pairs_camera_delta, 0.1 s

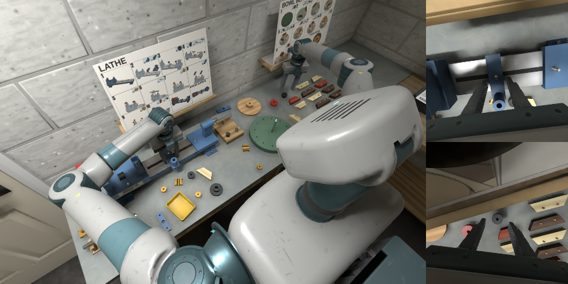R 429 -310 1275, -2 58 81, 99 -12 11, 59. L -189 70 987, -2 58 81, 82 -46 35, 50. Base. Camera 926, 1 -58 -82

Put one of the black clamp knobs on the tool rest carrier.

R: position x=+0 y=+0 z=+0 | L: position x=+1 y=-18 z=-28 rotation rx=+0.2 ry=+0.3 rz=-0.2 | base forward=+0 left=+0 turn_left=+0.0
